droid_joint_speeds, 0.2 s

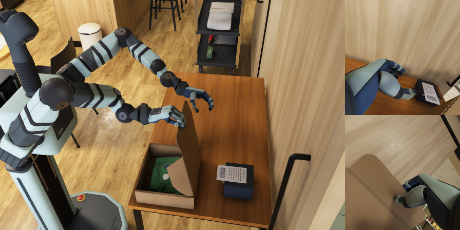R joints 142 -3 49 107 63 46 23, 602 -12 1132, 78 1 -62, 62 1 78, 2, tips 13 29 104, 17 45 105, 3 43 105, -11 44 102. L joints 123 50 44 100 5 17 10, 657 188 1042, 45 -78 -43, -86 -51 1, 50, tips 13 -8 104, 17 -70 105, 4 -71 105, -11 -71 102. Torso joints 692. Base. Camera 753 -818 1869, -17 74 -65, 98 19 -4

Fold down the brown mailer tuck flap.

[-0.03, -0.08, -0.01, 0.09, 0.21, 0.15, 0.25, 1.00, 0.000, 0.000, 0.000, 0.000, 0.000, 0.000, 0.000, 0.000, 0.000, 0.000, 0.000, 0.000, 0.00, 0.00, 0.00, -0.01, 0.00, 0.00, 0.00, 0.38, 0.000, 0.000, 0.000, 0.000, 0.000, 0.000, 0.000, 0.000, 0.000, 0.000, 0.000, 0.000, 0.000, 0.000, 0.000, 0.00]
